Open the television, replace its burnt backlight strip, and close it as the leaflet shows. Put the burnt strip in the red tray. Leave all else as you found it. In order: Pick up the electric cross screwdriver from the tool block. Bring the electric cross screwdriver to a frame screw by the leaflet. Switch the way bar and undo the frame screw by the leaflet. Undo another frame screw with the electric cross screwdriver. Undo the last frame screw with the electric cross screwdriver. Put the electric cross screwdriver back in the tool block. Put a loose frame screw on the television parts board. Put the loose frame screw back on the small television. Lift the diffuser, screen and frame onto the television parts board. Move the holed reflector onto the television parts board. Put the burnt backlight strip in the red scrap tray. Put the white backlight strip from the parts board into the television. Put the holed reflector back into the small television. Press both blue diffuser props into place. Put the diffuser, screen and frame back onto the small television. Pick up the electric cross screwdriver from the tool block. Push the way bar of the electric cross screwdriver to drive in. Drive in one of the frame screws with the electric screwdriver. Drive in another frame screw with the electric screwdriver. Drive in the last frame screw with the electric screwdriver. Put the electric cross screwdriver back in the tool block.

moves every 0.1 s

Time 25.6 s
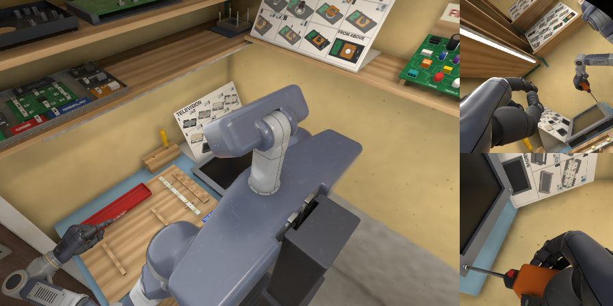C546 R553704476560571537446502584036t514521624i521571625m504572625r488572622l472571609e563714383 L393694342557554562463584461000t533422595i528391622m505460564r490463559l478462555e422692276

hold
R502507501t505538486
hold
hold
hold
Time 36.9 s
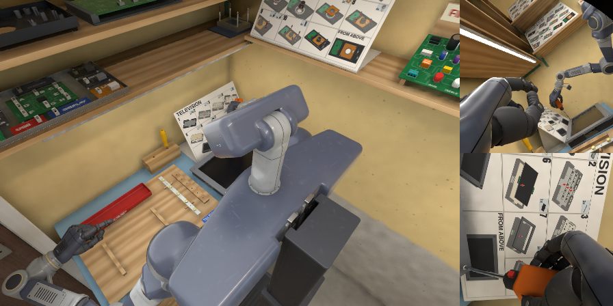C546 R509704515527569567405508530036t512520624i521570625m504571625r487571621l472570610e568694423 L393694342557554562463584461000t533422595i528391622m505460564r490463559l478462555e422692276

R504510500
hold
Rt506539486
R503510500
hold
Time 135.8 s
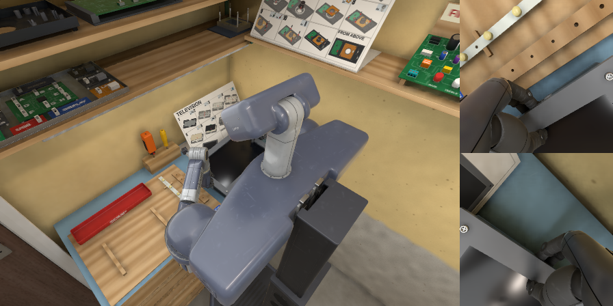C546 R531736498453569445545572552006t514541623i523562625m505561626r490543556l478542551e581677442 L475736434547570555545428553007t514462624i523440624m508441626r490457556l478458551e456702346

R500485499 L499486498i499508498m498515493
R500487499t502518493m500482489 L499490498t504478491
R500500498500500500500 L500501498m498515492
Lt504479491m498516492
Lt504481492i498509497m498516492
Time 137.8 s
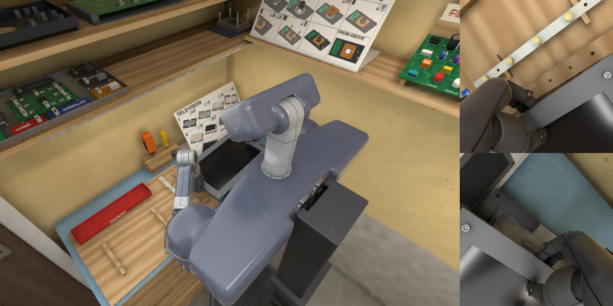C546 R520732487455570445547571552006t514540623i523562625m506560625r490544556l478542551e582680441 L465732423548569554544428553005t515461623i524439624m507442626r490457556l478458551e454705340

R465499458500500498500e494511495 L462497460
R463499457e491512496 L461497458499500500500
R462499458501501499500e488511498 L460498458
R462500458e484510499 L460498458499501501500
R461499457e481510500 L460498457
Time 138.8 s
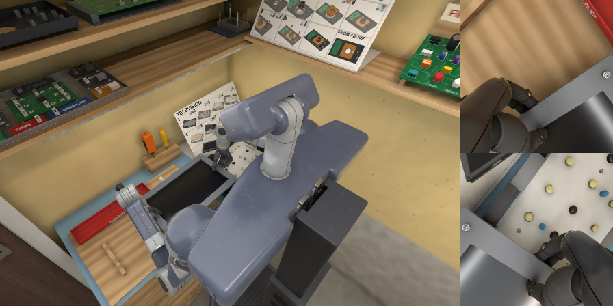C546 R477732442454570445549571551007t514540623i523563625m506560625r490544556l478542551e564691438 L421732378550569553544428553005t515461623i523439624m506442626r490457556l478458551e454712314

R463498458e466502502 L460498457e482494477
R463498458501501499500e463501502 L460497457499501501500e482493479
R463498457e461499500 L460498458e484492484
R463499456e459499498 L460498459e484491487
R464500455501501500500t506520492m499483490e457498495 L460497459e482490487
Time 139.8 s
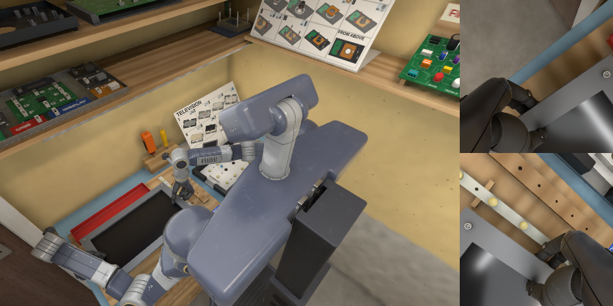C546 R436733396453570447550571550007t514539624i523563625m501559625r490544556l478542551e521689432 L377732334552568551545427552005t515461623i523439624m506443626r490457556l478458551e435701296

R473499467e464489483 L473498469
R479502474e472492484 L479501475
R485506481e479494485 L484505481499501502500
R493514490e489499489 L492513490
R499519497t504515495i499491498m504486492e496503493 L499519497500500501500t502485495i499508498m499513493
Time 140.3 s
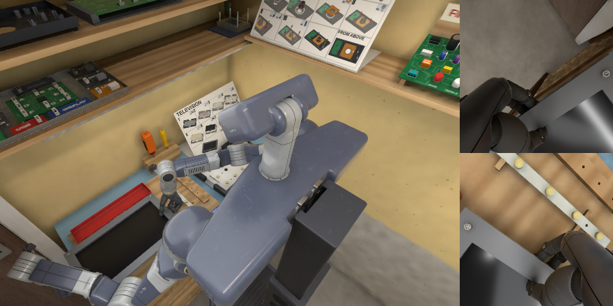C546 R426738386453570447550571549007t514539624i523563625m501559625r490544556l478542551e509686425 L367737324552569551546427551005t515461623i523439625m506443626r490457556l478458551e429695293

R502516500t501505499i500497500m502495498e499503496 L502518499t500495498i500503499m500504498
R503508500t500499500i500501500m499500500 L502512500t500501500i500499500m500499500
R503503499i500499500m498500500 L501508500t500502500i500499500m500498500
R502502499 L501506499
Rm499498499 L501502499m500501499
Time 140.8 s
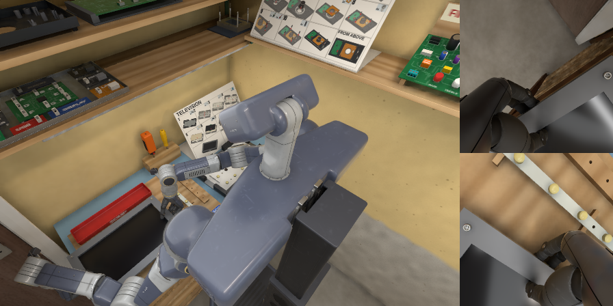C546 R426742385453571447551570550011t514537624i523565626m502561626r490544556l478542551e509688424 L367743324551569551546427551011t515464624i524436625m506440627r490457556l478458551e430696293

Ri500498499 L502501500
Rt500502500 Lt500498500
Ri499498499m500498499
Rt501498499i499503499m499503498 Lt500497499i500501500
R502499500t502489500i500508500m501508499r500499502l500499501 Li500503500
R503498501t502490500i500506500m503506499r500496503l501497503 L502501500i500504500
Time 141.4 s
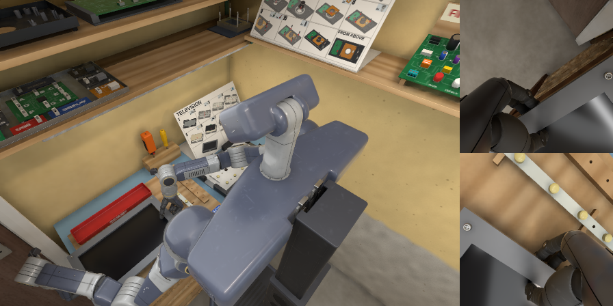C546 R426742385453571447551570550019t514532624i523568625m501563624r490543557l478541551e509687423 L367743324551569551546428552010t515464624i524438625m506440626r490457556l478458551e430696293

R504498503503500497500t502483500i501511501m503514500r500499505l500499504
R504498504507500494500t500493500m505512500r500497505l500499503 Lt501496499i499504499
R503498503508500492500t500491500i501514500m504519499r500500506l500500506 Lt501495499i499504499
R503498504508500492500i501514500m505516500 Lt500498499i499500499m500497500
R506498506i501513500m505513500r500501503 L502499500t500505499i500494499m500491499r500500503l500502504
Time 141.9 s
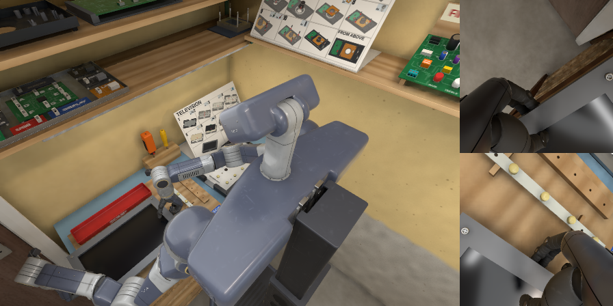C546 R428740387462581456558558558047t515519624i523579625m508583623r490541564l479539559e503683421 L367743323551569551546428552012t515466624i523439625m506439626r490457556l478458551e430696293

R509499508i501511500r500500502 L502497500t501503500i500496500m500495500r500501504l500501503
R509498508i501509500m502503501 L500497498t501513500i501488501m500489500r500503505l501502506
R506494505m501500501 L499497497t500508501i500495501m500496500r500502505
R504484503501500500500m498495501 L498496495t500512501i500490501m500491500r500500504l500500503
R505474504502498500500t500503500i500497500m496497501e497488508 L497495494i500494500r500500504l500500502
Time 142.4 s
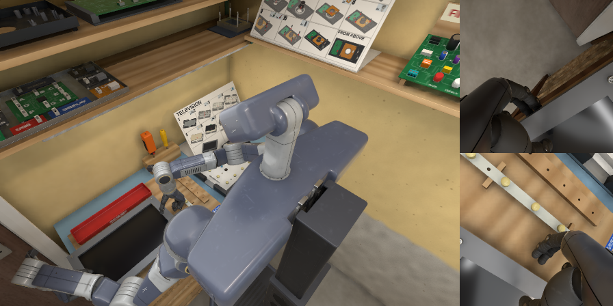C546 R431735390463582457558557558054t515517624i524589625m509584625r490540566l479540559e505683424 L366742322551569551546428552037t515479624i523427626m506427626r490459563l478460557e429696293

R512469515505488500500t500510501i499487501m496489501 L495495493m500495500r500500502l500500502
R521470529509478500500i499487501m498488501 L495496493t500502500r500500502
R528474541513469501500t500509500i500488500m499488500e522484533 L497494494
R533479548516464501500t500503500i500487500m500487500e530481537 L499491496
R535481552518462501500t500504500i500488500m500494500e538480537 L500483499l500500501
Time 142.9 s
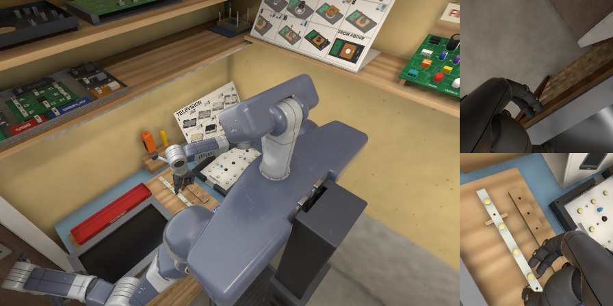C546 R444722410482591463518540590025t515528625i524569626m506567626r490540566l479540559e514674439 L364739319551569551546428552043t515482625i524424625m506424626r490459565l478461559e427693292

R535482551518461501500i500494500m500495500e545478536 L503475503500502502500t500495500i500504500m500505500
R536484550517460501500t500502499m500498499e553477533 L511471515500509506500t500488500i500512500m500513500
R538486549515460501500t501509497i499496498m500494498r500500499l500500499e563477528 L521470529500518510500
R541488548514460501500t500500499i500498500m500499500r500500501l500499500e574477521 L530474542500526515500t500497499i500501500m500502499
R544491547513459501500t500499500r500500501e582478511 L536480550500530518500t501489497i499505499m500505498r500500499l501500498
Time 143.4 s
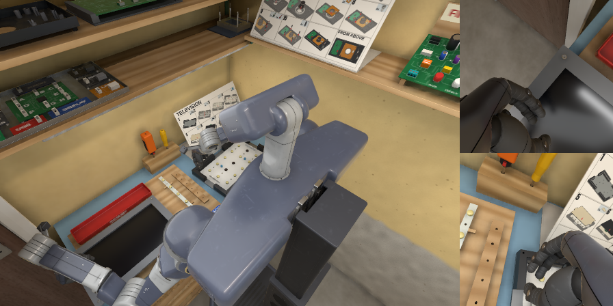C546 R465714438500599486448512584014t516534623i523563625m506562625r490540566l478539559e547662455 L373725333550579535572439534024t515472624i524433625m506434625r490459566l478461560e431697293

R545495546510459500500r500500501e585479500 L538483552500531518500t500498499i500501500m500502499r500501500l501500500
R545499543508460500500t500498501e578472491 L537484550501531517500t500490498i499508499m500508499r500500499l501500499
R539500537506465500500e560468488 L532486543501527515500t501485495i499509498m500509497r500500497l500500497
R532501531504471500500e543476487 L526488535501522513500t502481493i499511497m500510496l500500497
R527502528502474500500e530485488 L523489532501520511500t499508503i501497501m500496502r500500502l500500501
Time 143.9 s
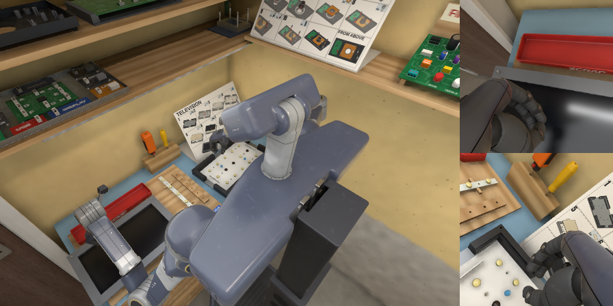C546 R486715459506600499407505536018t515531624i524563626m506563625r490540567l478539559e584648451 L390718356536592513593465491000t517454619i523444623m506446622r490460563l479461556e439704297

R527503526502475499500e523493489 L523489531501519510500r500500502l500500502
R529505525502475499500e520502489 L523490530500519510500m500492503
R530506524501474499500e514515490 L524491530500519510500r500500501l500500501
R531507525501473498500e508529491 L526492531501521510500
R536510529501469497500e499542492 L532493535501524510500
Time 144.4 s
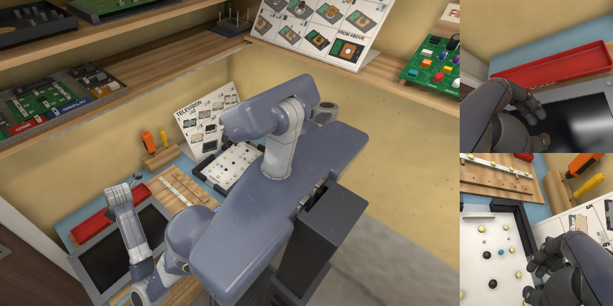C546 R503718473507600505401508488018t515531624i524563626m506564625r490540567l478539559e594653445 L403713373520598502588483455018t515470625i524437625m506437625r490460566l479461559e438704300

R541514533500464497500e489536498 L537495540501527511500
R545515535499461496500 L541497544501531510500
R545514536500461496500 L544499545501533509500e490494515
R537513530500467497500 L547501545501533507500e488492518
R527515522500475497500 L548503543500534505500e488491523
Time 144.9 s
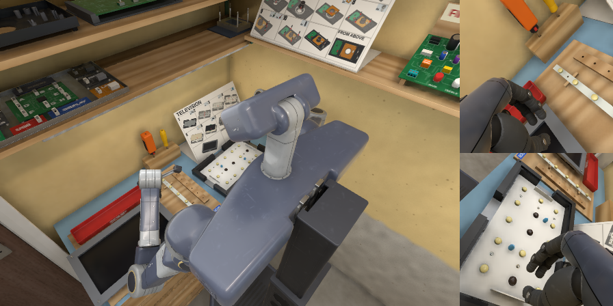C546 R525726492507599508429511431018t515531624i524563626m506564625r490540567l478539559e585661448 L426712397502600496548495413018t515470625i524437625m506437625r490460566l479461559e434702308

R515516512501486497500 L549507540500534503500e489490526
R505516503 L550511539499533502500e491489528
R501510499501499499500 L550513538498532501500e492487533
L549513539498532499500
L549513538498533499500
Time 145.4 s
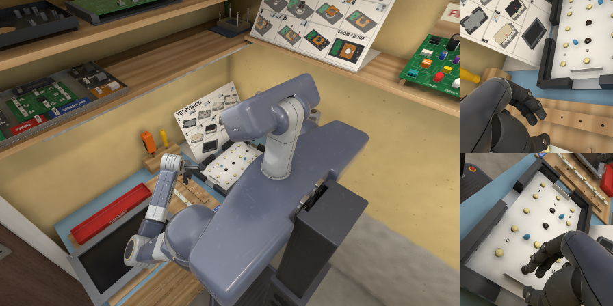C546 R527732494508599510435513425018t515531624i524563626m506564625r490540567l478539559e580662450 L453719419496600492488492401018t515470625i524437625m506437625r490460566l479461559e429695326

L549512538498533499500
L548512536498531499500
L546513534498529499500
L537515527499524499500
L527515520500518499500e515489527
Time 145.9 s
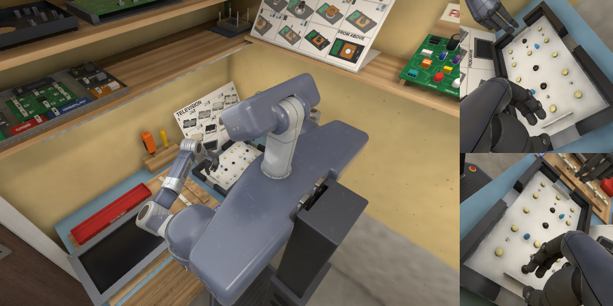C546 R527732494508599510435513425018t515531624i524563626m506564625r490540567l478539559e580662450 L477727437491599490439487422018t515470625i524437625m506437625r490460566l479461559e435686350

L514515511500509499500
L503515503500503499500
L499510499
hold
hold
hold
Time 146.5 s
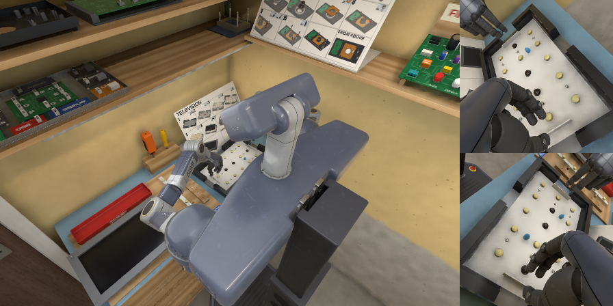C546 R527732494508599510435513425018t515531624i524563626m506564625r490540567l478539559e580662450 L479732439492599491435488425018t515470625i524437625m506437625r490460566l479461559e438685353

R499508500i500499500m500499500 L499507498t500499500i500501500
R497517501500499500500 L499516498
R496521501499499500500 L499522499501499500500
R497521501 L499522499
R499518500 L499517498
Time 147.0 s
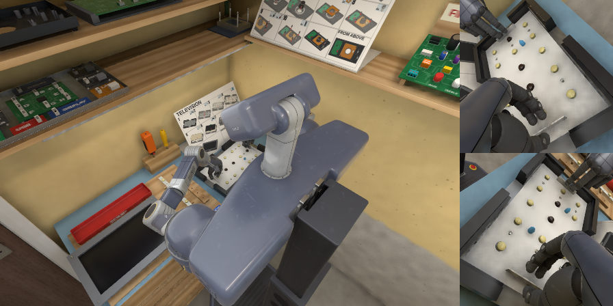C546 R526741495508599509435512425017t515530624i524562626m506563625r490540567l478539559e574666450 L478741439492599491435488425016t515469625i524438625m506437625r490460566l479461559e440688352

R500512499t500504500i500495500m500496500 L500511498t500495500i500504500m500504500
R500505498t500505500i500494500m500495500 L501506498t500494500i500505500m500505500
R501504499m500495500 L500503499t500494500
Rt500504500i500494500m500495500 Lt500494500i500505500m500505500
Rt500504500i500494500m500495500 L499503499499500500500t500494500i500505500m500505500
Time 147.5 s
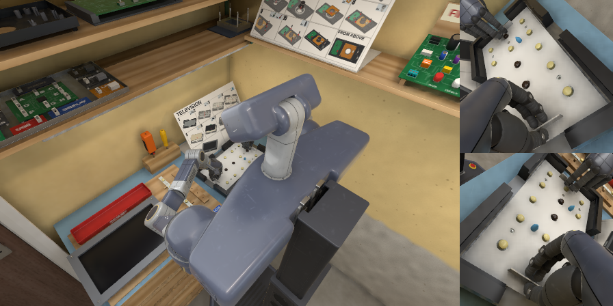C546 R526743494507599509435511425006t515535624i524556626m506557625r490540567l478539559e572668450 L479743439492599492435489424005t515462625i524443625m506442625r491460566l479461559e441689352

Rt500504500i500494500m500495500 Lt500494500i500505500m500505500
Rt500505500m500495500 Li500506500m500505500
Rt500505500 Lt500495498i499502499m500501499
Rt500503499m500499499 Lt501488496i499505498m500504498r499500498l500500499
Rt500508497i499496498m500496498r500500499 Lt502483494i498507497m500507497r500500497l501500497
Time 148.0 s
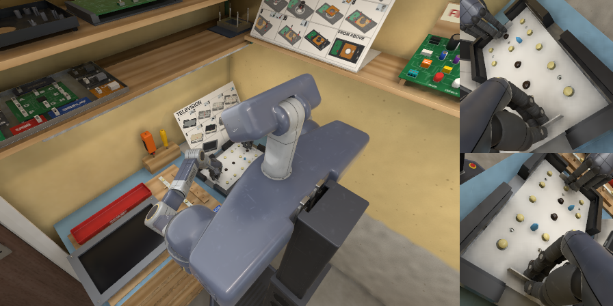C546 R525743495508599509435512425000t515538625i524551626m506552626r490540567l478539559e572668451 L479743439493599492435489424000t515458625i524447625m506446625r490460566l478461559e441689352

Rt501513495i498494497m499494497r500500497l501501498 Lt502483494i498508497
Rt501516495i498493497m499492497l501501497 L500502498m499507497r500500497
R501501499i498492497r500500497 L500500498r500500497l501500498
R501500499r500500497l501501498 L500499498l500500498
R502498499r500500497l501501498 L500497499r500500497l500500498
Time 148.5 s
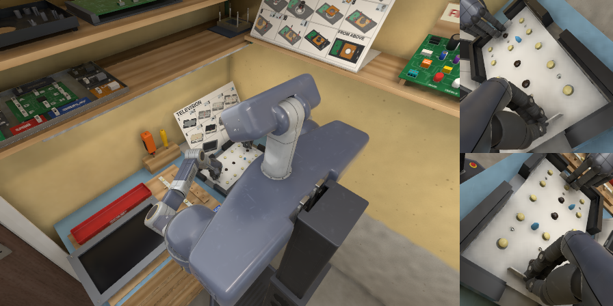C546 R526744495508599509435512425000t515542624i524548625m506550625r490540563l479540556e572668450 L479743439492599491435488425000t515455624i523449625m505447625r490460561l479461555e441689352

R502496499r500500497l500500498 L500495499l500500498
R501495499r500500497l500500498 L500493499r500499497l500499498
R501493499t502513494l500500498 L501492499l500499498
R501490498t502514494r500501497l500501498 L501491498
R501489498 L500490498r499499499l500499498
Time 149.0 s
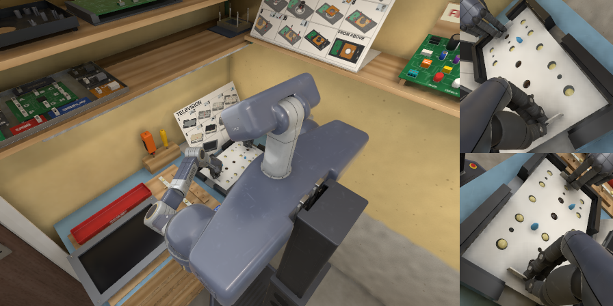C546 R526741495508599509435512425000t515540624i524549625m506549625r491540559l479540553e574667450 L479740439492599491435488425000t516456624i523447625m506447625r490459557l479460552e441689352

R500488498 L500488498
R500487499i497492497m500495497r499501499l500501498e502492503 L500488498e495494502
R501489499 L500490498t501484494r500499499l500499500
R501492499 L500493498
R501495498r500501499
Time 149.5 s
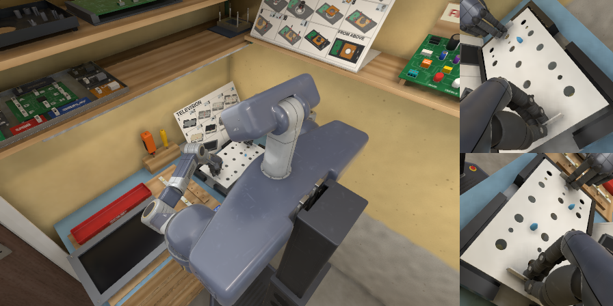C546 R526736495508599509435512425000t516539625i524550626m507551625r490542557l478542551e576664451 L479735439492599491435488425000t515458625i524446626m506446626r490458556l478458551e439687353

hold
hold
hold
R496492495500500499500 L496493495500500499500
R491486490499499498500 L491486490499500498500
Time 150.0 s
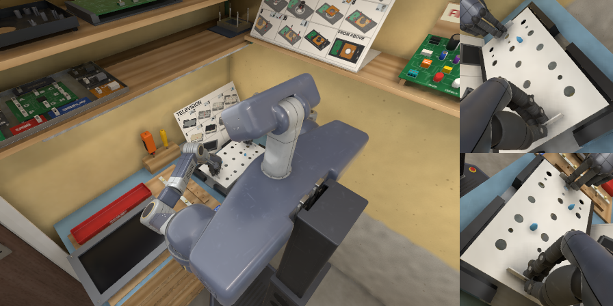C546 R525734494509599508435512425000t516539625i524550626m507551625r490542556l478542551e577664451 L478733438493599491435489425000t515458625i524446626m506446626r490457556l478458551e438687352

R483486483 L485486483
R476489476 L478491476500499499500
R470494469500499500500e500500500 L472496468500498500500
R465498464500498500500e495502501 L468499463m500507497
R462500460500498500500e491504502 L465502459499499500500
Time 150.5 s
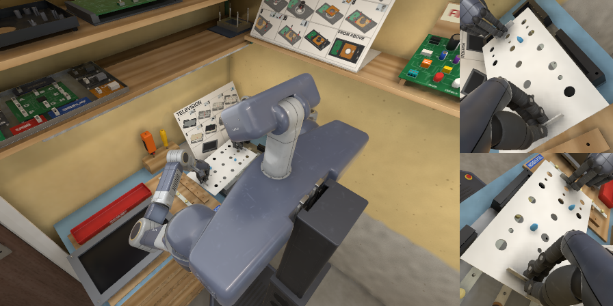C546 R510730479510599508437513423000t516538625i524550626m507550625r490542556l478542551e577663451 L464730423494599491437489423000t515458625i524446626m506446626r490457556l478458551e431691338

R460500458500498500500e487505503 L463502457499498500500
R460500458500498500500e485505503 L462501456499498500500
R461500458e481505504 L462500457499498500500
R461500459500498501500e478505504 L463500457e499506460
R461499460e474504504 L464500456499499500500e501505461
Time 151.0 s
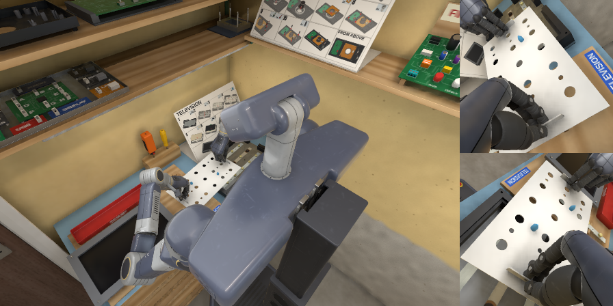C546 R487731457510599509440513421000t516538625i524550626m507550625r490542556l478542551e569666452 L443731400495599490440489421000t515458625i524446626m506446626r490457556l478458551e429697314

R460499460500498500500e469503504 L465500455499498500500e504505463
R459499461500498500500e465503503 L464500455e506503466
R459500460500498501500e463503502 L462500456499499500500e506501469
R459501459500498501500e461502500 L461499457500498500500e505499472
R460501458500498500500e458502497 L463500457500498500500e504498474
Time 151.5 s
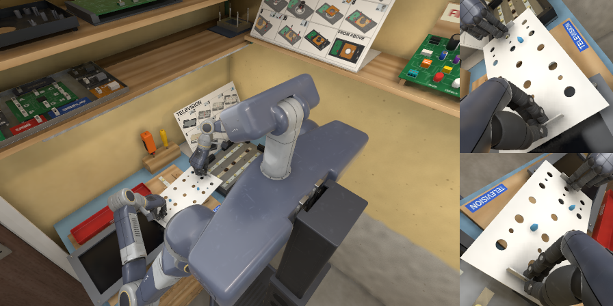C546 R464731435510599509443513419000t516538625i524550626m507550625r490542556l478542551e550667454 L423731376495599491442490419000t515458625i524446626m506446626r490457556l478458551e433699295

R459500458500498500500e456501494 L464500457499498500500
R460500458500498501500e456499492 L464499457
R460499458t503518493m499495498r500501500 L464498457499499500500
R460499460500498501500 L463500458499498500500
R460499461 L462501458500498500500
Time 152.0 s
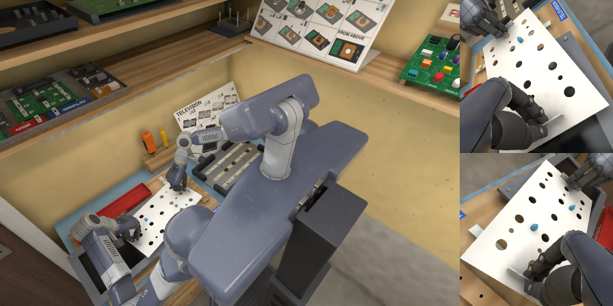C546 R442731413509599509446512417000t516538625i524550626m507550625r490543556l478542551e526667448 L402731352496599490445489417000t515458625i524446626m506446626r490457556l478458551e435697283

R459500460500498501500e453497476 L462500457500498500500
R459500460e452495472 L463499457
R462500462501498501500e457496469 L466500460499498501500
R466499467e462497468 L470501464
R472498472500499501500e469497470 L475499470
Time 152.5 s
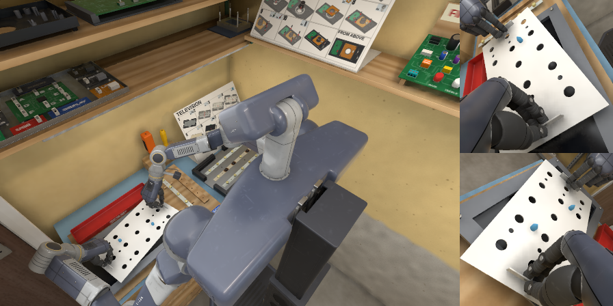C546 R420732393509599509448513415000t516538625i524550626m507550626r490543556l478542551e502665433 L383732331496599490447489416000t515458625i524446626m506446626r490457556l478458551e432690276

R478499478e475498473 L480499476499499500500
R485504484500499501500e483500478 L485503484
R491508490 L490508490500499501500
R497511495 L496511496
R500510499 L500510499
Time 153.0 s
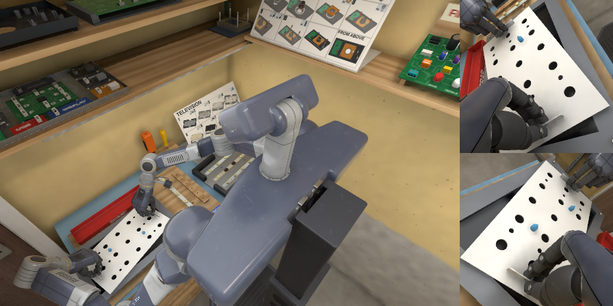C546 R414736386509599509449512415000t516538625i524550626m507550626r490543556l478542551e494666423 L376736324496599490449489415000t515458625i524446626m506446626r490457556l478458551e429687276

R502506501500500500500 L501505500
hold
hold
hold
R503498499 L503498499
R505497498 L505497499
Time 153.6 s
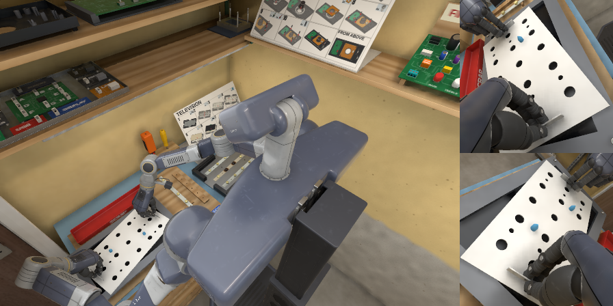C546 R414736386509599509449512415000t516538625i524550626m507550626r490543556l478542551e494667422 L376736324496599490449489415000t515458625i524446626m506446626r490457556l478458551e429688276

L505497499
R503499499 L503498499
R502500499 L502500499
R501502500 L501502499
R501502500 L501502500
